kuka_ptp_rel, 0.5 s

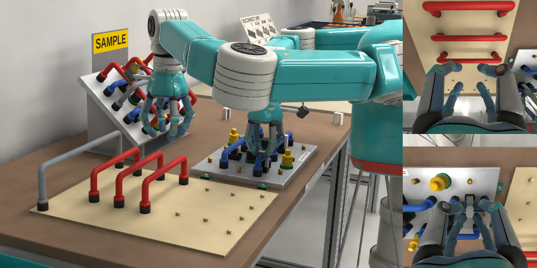R joints 91 2 -73 84 85 -90 53, 329 119 61, 0 0 -100, 70 71 0, 18, tips 0 -16 123, 16 0 122, 0 16 122, -16 0 123. L joints 69 71 -52 100 -87 100 -1, 468 347 147, 0 0 -100, 71 -70 0, 41, tips 0 27 123, 28 0 123, 0 -28 123, -28 0 123. Torso joints 427. Base. Camera -67 1396 477, 38 -88 -27, -91 -41 3

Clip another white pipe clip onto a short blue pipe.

R: PTP_REL {A1 0.05, A2 -0.03, A3 0.09, A4 0.04, A5 0.02, A6 -0.09, A7 0.08}
R: GRIP(27.0)
R: SET_thumb({thumb_x 0.0, thumb_y -7.8, thumb_z 1.3})
R: SET_index({index_x 9.4, index_y -1.0, index_z 2.6})
R: SET_middle({middle_x 1.5, middle_y 12.9, middle_z 4.6})
R: SET_ring({ring_x -10.8, ring_y -1.0, ring_z 2.9})
L: GRIP(41.5)
